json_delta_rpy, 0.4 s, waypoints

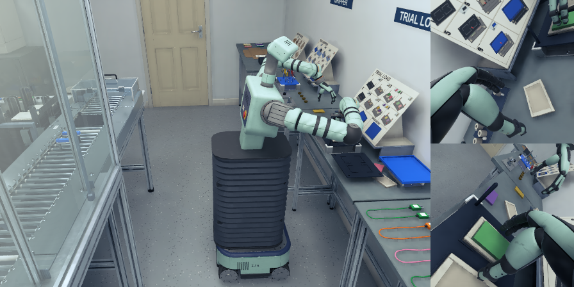R 453 26 81, 2 2 -100, 6 100 2, 70, tips 12 -2 105, 18 80 105, 3 81 106. L 473 291 141, 0 0 -100, -85 52 0, 67, tips 13 0 105, 18 -79 105, 3 -79 105. Base. Camera -231 -1599 877, 1 88 -47, 100 -3 -3

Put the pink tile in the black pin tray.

{"right": {"position": {"x": 13.2, "y": -132.9, "z": 31.2}, "rotation": {"roll": -0.2, "pitch": 0.6, "yaw": -19.6}, "grip": 0.88, "thumb": {"thumb_x": 0.0, "thumb_y": -0.4, "thumb_z": 0.0}, "index": {"index_x": -0.1, "index_y": 0.3, "index_z": -0.1}, "middle": {"middle_x": 0.0, "middle_y": -0.1, "middle_z": 0.0}}, "left": {"position": {"x": -0.4, "y": -1.3, "z": 0.6}, "rotation": {"roll": 0.1, "pitch": 0.0, "yaw": 0.0}, "thumb": {"thumb_x": 0.1, "thumb_y": -0.2, "thumb_z": 0.0}, "index": {"index_x": -0.1, "index_y": -0.5, "index_z": -0.1}, "middle": {"middle_x": 0.1, "middle_y": -0.2, "middle_z": 0.0}}, "base": {"forward": 0.0, "left": -0.1, "turn_left": 0.0}}
